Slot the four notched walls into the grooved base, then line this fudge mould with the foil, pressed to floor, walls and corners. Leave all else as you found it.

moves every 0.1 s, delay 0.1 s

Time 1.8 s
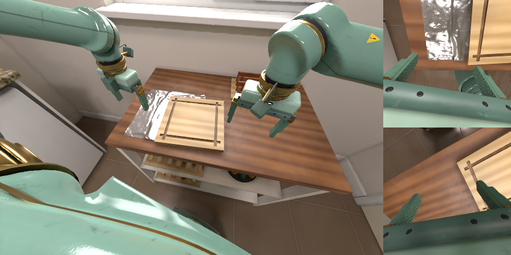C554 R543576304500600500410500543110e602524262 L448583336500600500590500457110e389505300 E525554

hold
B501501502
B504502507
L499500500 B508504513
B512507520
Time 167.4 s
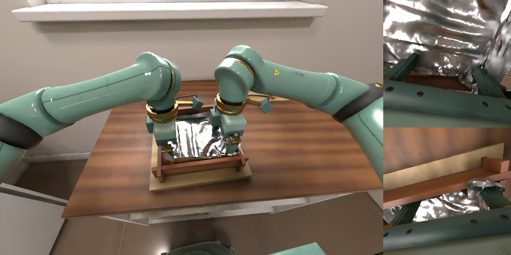C550 R525587307501600492513492401110e595546304 L484587302501600493513493401110e416545288 E490550

R505505500506500501500 L495505499506500501500
hold
hold
R502502499
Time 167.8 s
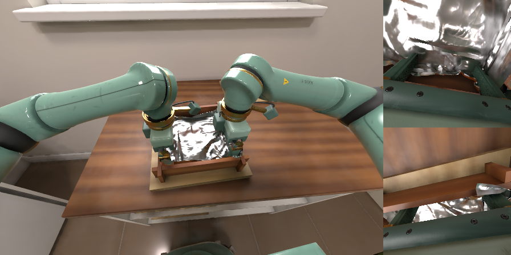C550 R527588307500600500513500401110e598547302 L483588301501600500513500401110e413547287 E490550

hold
hold
hold
hold
hold
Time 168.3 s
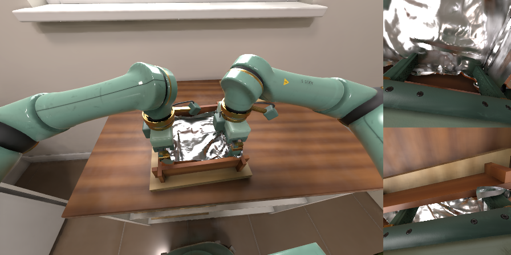C550 R527588307500600500513500401110e598547302 L483588301501600500513500401110e413547287 E490550

hold
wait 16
R496497503 L505497504
R490492506 L509493509499500500500
R488488506499500500500 L510489510e513494505
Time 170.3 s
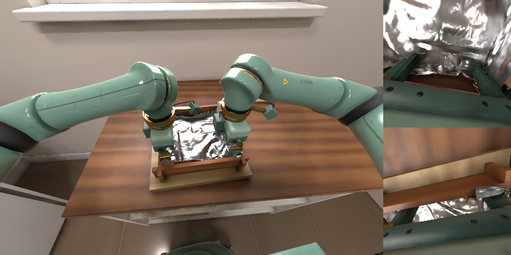C550 R526588308500600500513500401110e597547303 L484588302500600500513500401110e414546287 E490550

R489484505 L508485508e511491505
R493476506 L505475508e507482504
R497467508 L501465508e504472502
R499458507501500500500 L498457507501500500500e503465500
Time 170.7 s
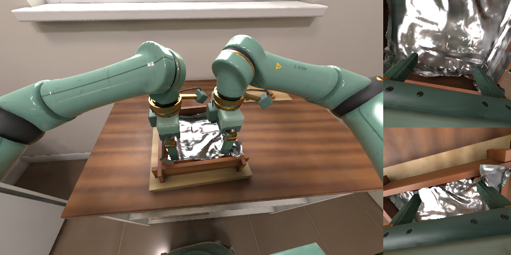C550 R522580310500600499513499401110e592542305 L487581306501600499513499401110e418541289 E490550

R500453505 L498452506e503462499
R502454504501500500500 L498451502501500500500e503461497
R503457502 L498453499e501462494
R502462499 L498460498e502469494
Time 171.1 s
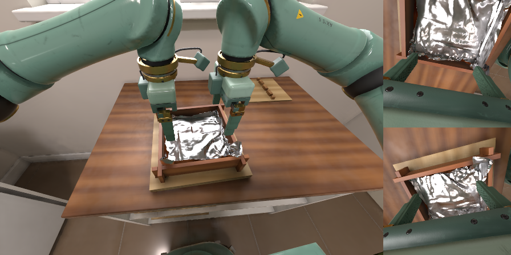C550 R522562313500600500513500401110e590530306 L486561309500600500513500401110e419525288 E490550

R501471498 L497471498
R501485500 L498485499
R501495500
hold
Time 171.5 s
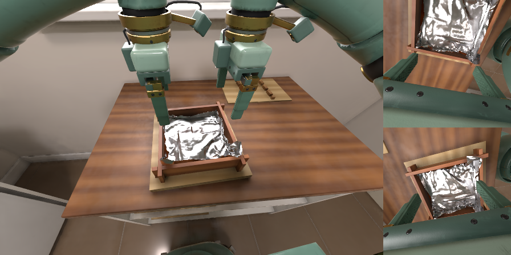C550 R522550313500600500513500401110e590521305 L485549308501600501513501401110e420515286 E490550

L500499499
R499502499500500500460 L501501499500500500460
R498513496500500500460 L503513497500500500460
R496526494500500500470 L505528495500500500460
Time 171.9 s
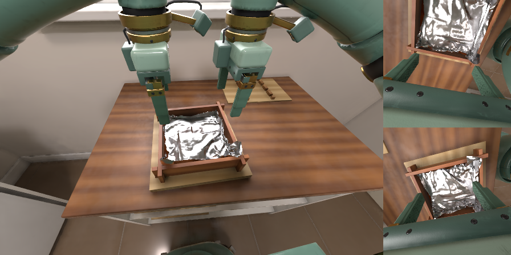C550 R522550313500600500513500401080e590521305 L485549308500600501513501401090e420515286 E490550

R495536492 L506539493
R493542491 L507544492
R494543491e497535504 L506544492e501537505
R495541493 L504542494500500500500e502537504
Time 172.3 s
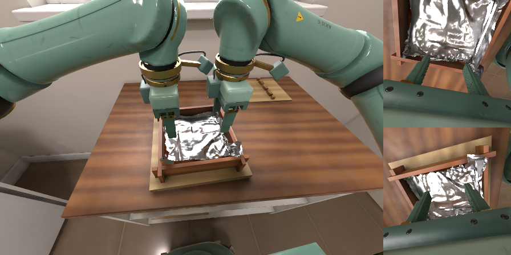C550 R520564310500600500513500401066e589531307 L488564306500600500513500401065e420526288 E490550

R497537496 L502538497e501533501
R500532497 L501533498e500529499
R502524498 L500525499e499523499
R503517499 L498519500
